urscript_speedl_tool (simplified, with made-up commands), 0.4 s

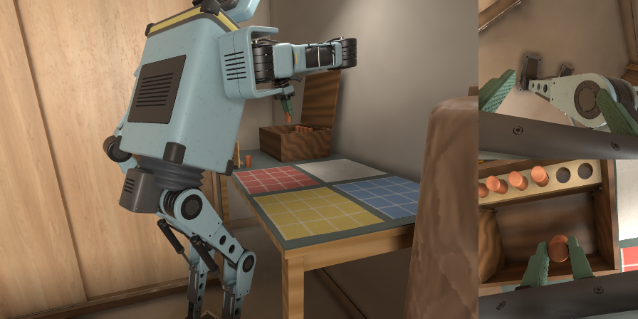R 226 88 1185, 26 96 9, 31 0 -95, 26. L -284 610 1112, 48 87 -10, 72 -46 -51, 110. Base. Camera 1073, -1 24 97, 100 6 0

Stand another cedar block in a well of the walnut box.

right: speedl(in_tool([0.178, 0.070, 0.057, -0.03, 0.02, 0.11]), a=5)
right: rq_move(217)
left: speedl(in_tool([0.000, 0.000, 0.000, 0.00, 0.00, 0.00]), a=5)
left: rq_move(0)
set_base([0.000, 0.000, 0.000])
